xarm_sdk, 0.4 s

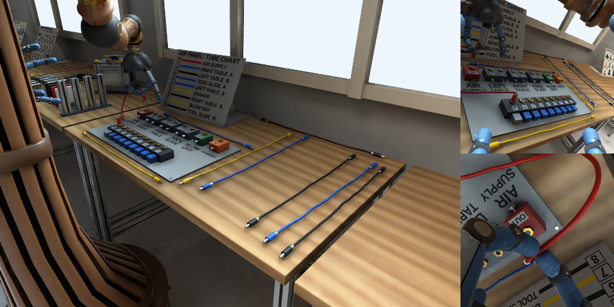R 475 276 113, 0 0 -100, 99 15 0, 2, tips 0 -10 164, 121 0 174, 0 11 165, -121 0 174. L 123 298 244, 84 -55 2, -19 -26 95, 195, tips 0 110 179, 110 0 179, 0 -109 179, -109 0 179. Camera -220 -1006 505, 63 64 -44, 72 -70 0
right.set_servo_cartesian([474.9, 276.0, 113.0, 179.9, 0.2, 98.5])
right.set_gripper_position(8)
right.move_thumb(0.0, -10.4, 164.4)
right.move_index(121.3, -0.4, 174.3)
right.move_middle(-0.3, 10.9, 164.6)
right.move_ring(-120.9, 0.2, 174.3)
left.set_servo_cartesian([122.8, 298.1, 243.9, 89.1, -18.8, 57.2])
left.set_gripper_position(850)
left.move_thumb(0.0, 109.8, 178.6)
left.move_index(110.1, 0.0, 178.6)
left.move_middle(0.0, -109.4, 179.4)
left.move_ring(-109.3, 0.0, 179.3)

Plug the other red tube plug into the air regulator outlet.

right.set_servo_cartesian([473.8, 275.7, 99.9, 179.9, 0.2, 99.0])
right.set_gripper_position(0)
right.move_thumb(0.0, -5.1, 160.5)
right.move_index(121.9, -0.4, 174.5)
right.move_middle(-0.3, 2.2, 158.5)
right.move_ring(-120.7, 0.4, 174.6)
left.set_servo_cartesian([122.8, 298.0, 243.9, 89.1, -18.8, 57.1])
left.move_thumb(0.0, 110.3, 178.7)
left.move_index(110.2, 0.0, 178.5)
left.move_middle(0.0, -109.8, 179.2)
left.move_ring(-109.9, 0.0, 179.5)
